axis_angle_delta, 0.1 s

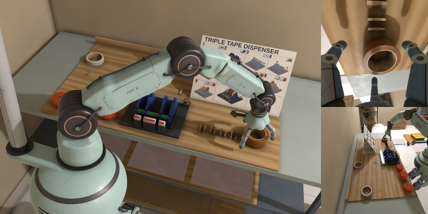R 342 -567 62, 15 -8 -98, 87 -46 17, 138, tips 0 -77 147, 67 38 147, -66 38 147. Base. Camera -612 -445 1035, 69 21 -69, 32 -95 3

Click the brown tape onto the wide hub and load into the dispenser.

position: -0.1 0.1 -0.6; gripper: 13.9; thumb: 0.0 0.0 0.0; index: 0.0 0.0 -0.1; middle: 0.0 0.0 -0.1
